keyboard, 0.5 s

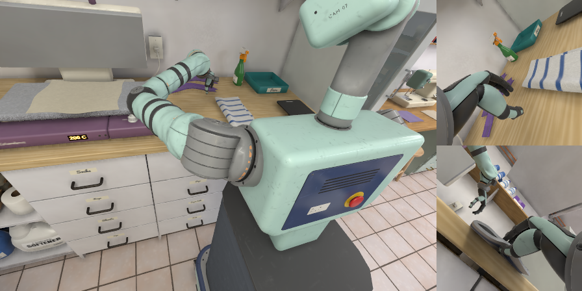R 222 525 684, -29 27 92, -8 -96 25, 7, tips 13 29 105, 18 48 106, 3 49 105. L 8 420 870, 5 98 17, -30 18 -94, 36, tips 13 -15 105, 18 -64 105, 4 -63 105. Base. Camera 1133, 8 66 75, 99 -13 0

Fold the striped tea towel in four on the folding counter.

R> a1 r3 w7 k1 x7 thumb 0 3 -1 index 0 -2 0 middle 0 -8 0
